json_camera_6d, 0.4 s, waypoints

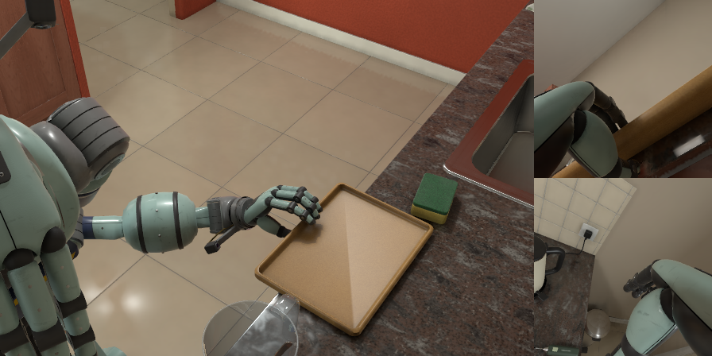R -156 82 420, -2 74 67, 55 56 -61, 96, tips 15 -12 123, 21 106 124, 4 106 125, -13 107 122. L 73 90 1067, 85 42 -32, -10 72 68, 40, tips 15 -19 124, 21 -74 125, 4 -74 125, -12 -75 122. Camera 787, 2 -74 -67
{"right": {"position": [-0.156, 0.082, 0.420], "rotation": [0.833, -0.356, 0.423, 0.553, 0.565, -0.613], "gripper": 0.096, "thumb": [0.015, -0.012, 0.123], "index": [0.021, 0.106, 0.124], "middle": [0.004, 0.106, 0.125], "ring": [-0.013, 0.107, 0.122]}, "left": {"position": [0.073, 0.090, 1.067], "rotation": [-0.517, 0.549, -0.656, -0.097, 0.724, 0.682], "gripper": 0.040, "thumb": [0.015, -0.019, 0.124], "index": [0.021, -0.074, 0.125], "middle": [0.004, -0.074, 0.125], "ring": [-0.012, -0.075, 0.122]}}

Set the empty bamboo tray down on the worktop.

{"right": {"position": [-0.156, 0.082, 0.420], "rotation": [0.833, -0.356, 0.423, 0.553, 0.565, -0.613], "gripper": 0.096, "thumb": [0.015, -0.012, 0.123], "index": [0.021, 0.106, 0.124], "middle": [0.004, 0.106, 0.125], "ring": [-0.013, 0.107, 0.122]}, "left": {"position": [0.038, 0.079, 1.074], "rotation": [-0.554, 0.548, -0.627, -0.258, 0.604, 0.754], "gripper": 0.048, "thumb": [0.015, -0.016, 0.124], "index": [0.021, -0.078, 0.125], "middle": [0.004, -0.077, 0.125], "ring": [-0.012, -0.078, 0.122]}}
